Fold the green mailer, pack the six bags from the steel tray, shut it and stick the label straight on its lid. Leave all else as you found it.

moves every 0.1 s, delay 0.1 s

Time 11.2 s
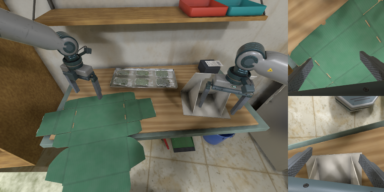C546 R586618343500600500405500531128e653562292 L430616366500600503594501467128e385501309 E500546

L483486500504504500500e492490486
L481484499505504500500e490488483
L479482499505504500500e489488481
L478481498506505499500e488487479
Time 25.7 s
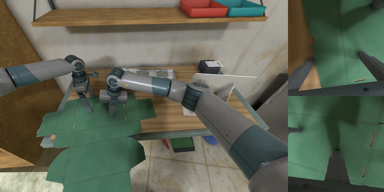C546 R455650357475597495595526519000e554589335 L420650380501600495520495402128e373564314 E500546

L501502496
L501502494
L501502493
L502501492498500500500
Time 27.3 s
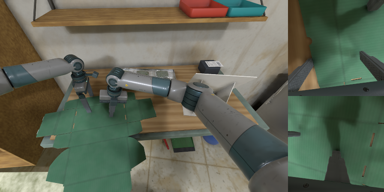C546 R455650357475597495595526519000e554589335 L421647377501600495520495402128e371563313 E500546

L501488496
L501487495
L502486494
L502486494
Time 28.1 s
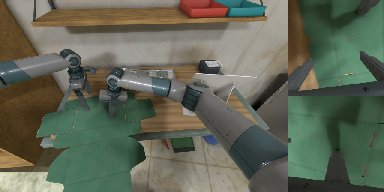C546 R455650357475597495595526519000e554589335 L422639374501600495520495402128e369559311 E500546

L502488490
L502489490
L503490489
L503491489
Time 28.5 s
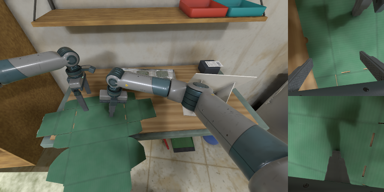C546 R455650357475597495595526519000e554589335 L422636371501600495520495402128e368558310 E500546

L503491488e496494496
L503492487e496494497
L503493487
L502496490
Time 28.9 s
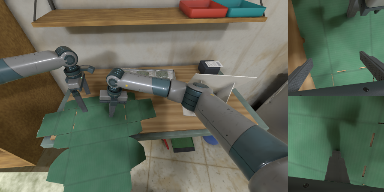C546 R455649357475597495595526519000e554588335 L423633367501600495520495402128e366556308 E500546

hold
hold
hold
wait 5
L500502503
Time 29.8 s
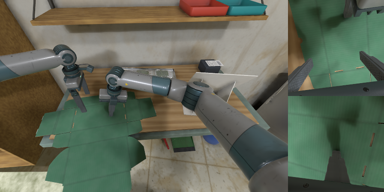C546 R455648357475597495595526519000e554588336 L423631365501600495520495402128e365554307 E500546

L500505507
L500509512
L501511516
L501513518501500500500
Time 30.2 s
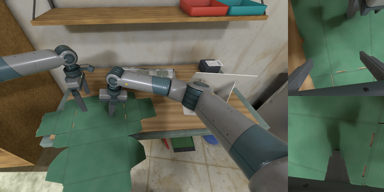C546 R455648357475597495595526519000e554588336 L423633369501600494520494402128e367555309 E500546

L501514519
L501514519
L501515519
L500516517
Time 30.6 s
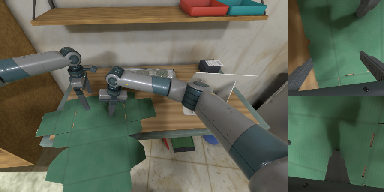C546 R455648357475597495595526519000e554588336 L423638375501600495520495402128e370558313 E500546

L500518515
L500520509
L500522504
L500519501
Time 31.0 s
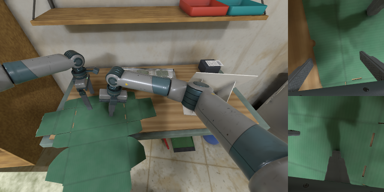C546 R455648357475597495595526519000e554588336 L423645379501600495520495402128e373562315 E500546

L500515500e504505502
L500509500
hold
hold
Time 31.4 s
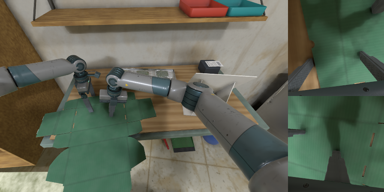C546 R455650357474597496595526519000e554589336 L423650380501600496520496402127e373564315 E500546

hold
L500503500499500500497
hold
L501502499499500500497
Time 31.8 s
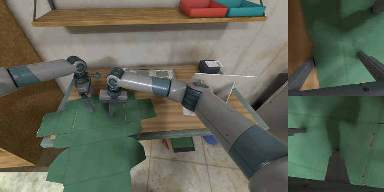C546 R455650357474597495595526519000e554589336 L423650380501600497520497402124e373564315 E500546

hold
L501502498498500500497
hold
L501502498498500500497
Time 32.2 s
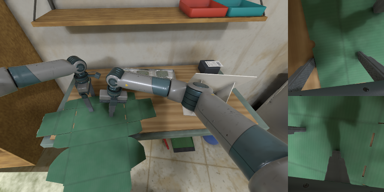C546 R455649357475597495595526519000e554589336 L423650380500600497520497402118e373564315 E500546

hold
L501502497498500499497
hold
L501502497498500500497
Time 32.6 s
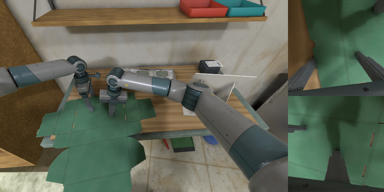C546 R455649357475597495595526519000e554589336 L423650380501600497520497402112e373564315 E500546

hold
L501502497498500500497
hold
L502502496498500499497
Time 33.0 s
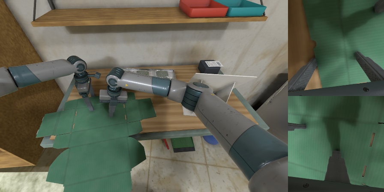C546 R455649357475597495595526519000e554589335 L422650380500600497520497402107e374564315 E500546

hold
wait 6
L502500495497501499500
L502498495495501499500
L502497495
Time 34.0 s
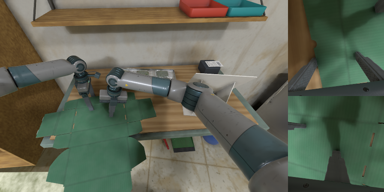C546 R455649357475597495595526519000e554589335 L422650380501600497520497402105e374564315 E500546

L502497495
L502496496
L502495496
R500505500 L502494497
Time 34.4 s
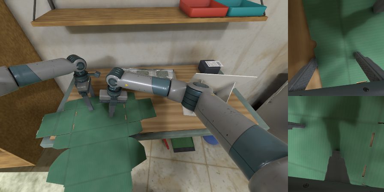C546 R455649356475597495595526519000e554589335 L422649380501600494520494402105e374564315 E500546

L502493497
hold
hold
hold
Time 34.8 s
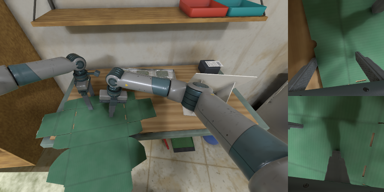C546 R455649356475597495595526519000e554589335 L422648380501600494520494402105e374563315 E500546

hold
L503495497
L503491496
L503488495
L503487494
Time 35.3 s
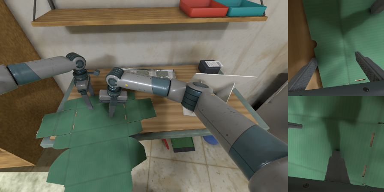C546 R455649356475597495595525519000e554589335 L422647380501600494520494402105e374563315 E500546

L503487494
L503487494
L504487493
L503488495500500500500
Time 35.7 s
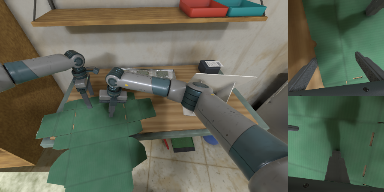C546 R455649357475597495595526519000e554589336 L423642378501600493520493402104e373561315 E500546

L502489495
L502490495
L501490494
L502490494
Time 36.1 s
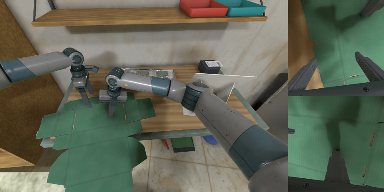C546 R455649357475597495595526519000e554589336 L423639377501600493520493402104e372560314 E500546

L502490493
L502490493
L502491492
L503491492
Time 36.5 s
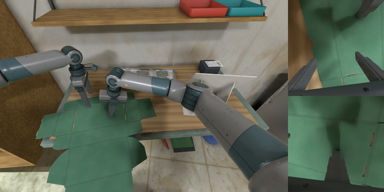C546 R455649357475597495595526519000e554589336 L424636375501600493520493402104e370558313 E500546

L503492491
L503492491
L502493491
L502493491
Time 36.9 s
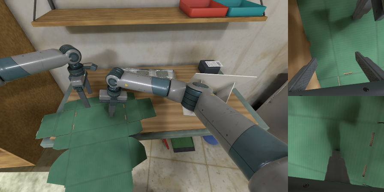C546 R455649357475597495595526519000e554589336 L424634372501600493520493402104e369557312 E500546

L502494490
L502494490
L502496493
hold
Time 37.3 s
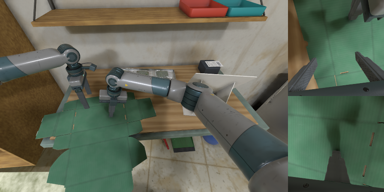C546 R455649357475597495595526519000e554589336 L425632369501600493520493402104e368556310 E500546

hold
hold
R502498500 L498500493500500498495e494498494
R503490500500501500500 L496500486501500495500
R508479502500504499500 L492501475503499491493
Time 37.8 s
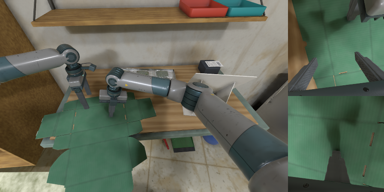C546 R456649356475597495595526519000e554588335 L424632367503600493520493402099e366556308 E500546

R513471503500509499500 L489501466504499488500
R519473505499515498500 L487501461504499487493
R523483507498519497500 L486501460504499486500
R526492508497522497500 L486502461503499486493
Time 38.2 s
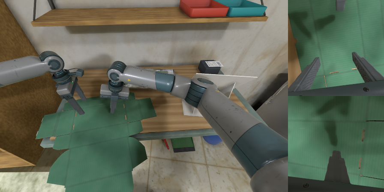C546 R461641358476597497597524505000e559584337 L420633355517598498520495402088e354558292 E500546

R526497508497523496500 L485503460503499486500
R525499508498523496500 L485502460503499485493
R525500508498523496500 L485502460504499485500
R525499508498523496500 L484501461504499485493
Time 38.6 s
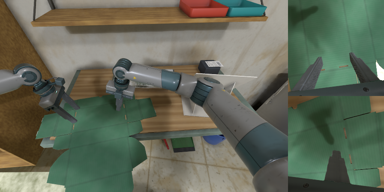C546 R468641361480598500596520482000e562584337 L416634344531595502520495402074e346559277 E500546

R526500508498523496500 L484501461504500486500
R526500508497523496500 L484500461504500486493
R526500507497523497500 L485500461504499486500
R526499508498523497500 L485500461504499486493
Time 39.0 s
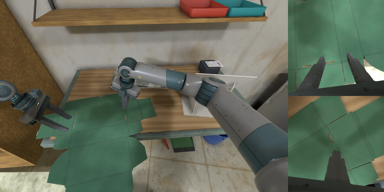C546 R477641365485599502587514453000e568584337 L410635330548587507520497402060e338557251 E500546

R526498507498523496500 L485501461504499486500
R525498508498523496500 L485500461504499486493
R526497508498523496500 L485499461504499486500e499490453
R525497508498523496500 L485498462504499486493e500491456
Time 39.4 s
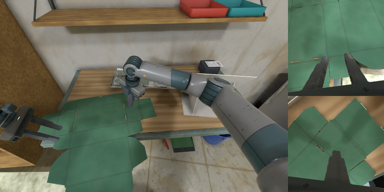C546 R485640368489599503572510431000e572584337 L404635317561578512521499402046e336552234 E500546

R526498508498523496500 L485498462504499485500e502493459
R525498508497523496500 L485497461504499485493e503493462
R526499508497523496500 L484499460504499486500
R525500507498523497500 L484502460504500486493
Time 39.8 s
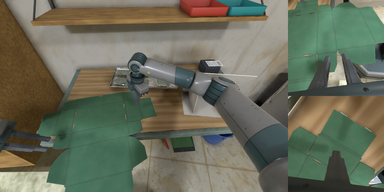C546 R494639371495600502551505414000e576584337 L399634304573566516522500402032e338549219 E500546

R525502507498523496500 L485507461503500487500
R524508507498521496500 L487515465503500489493
R521514506498519497500 L490523470502500492500
R515519504499513498500 L492532476501500495493
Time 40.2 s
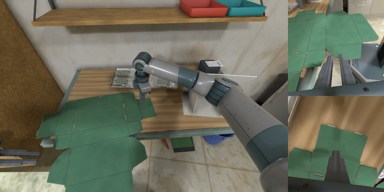C546 R501641373499600501531501405000e578584337 L395638294581556519522500403018e339549213 E500546

R508520501 L494537481
R504516500 L496534487500500500496
R501511500 L498528490
R501507500 L499516494500500501497
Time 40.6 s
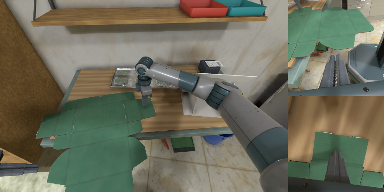C546 R503647374500600500522500403000e579588335 L392649288583553519522500403004e338551216 E500546

R501507499 L500508496
R501506498
R501506498
hold
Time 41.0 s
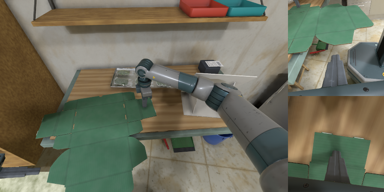C546 R503650374500600500523500403000e579589335 L392653287583553519523500403000e338552218 E500546

R501504498
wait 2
R501496498499500500514
R500489498499500500516
R492480497
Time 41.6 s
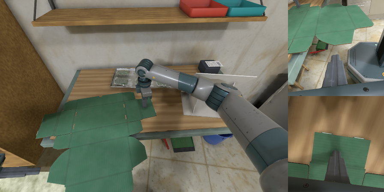C546 R503649374500600500523500403016e579589335 L392653287583553519522500403000e338552218 E500546

R481473495500500500509
R469478492
R461488490501500500510
R457496488
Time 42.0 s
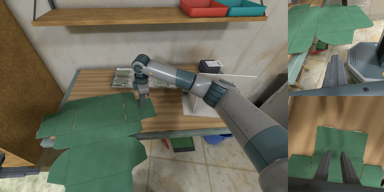C546 R498643373500600500523500403025e575586337 L392652287583553519522500403000e338552218 E500546

R456499488500500500509
R456499488
R456499488500500500509
R454499488
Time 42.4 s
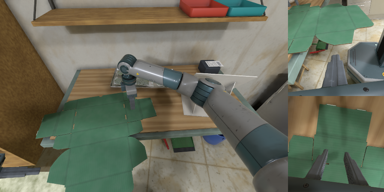C546 R482642369500600500523499403053e558585337 L392652287583553519522500403000e338552218 E500546

R453499487501500501510
R453499487
R455499487500500501509
R456498487500500500500
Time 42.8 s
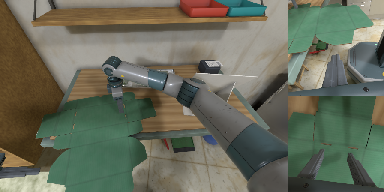C546 R468642365500600500523500403063e548584336 L392653287583553519522500403000e338552218 E500546

R456498487500500500509
R455498487
R455499487501500501509
R456502487
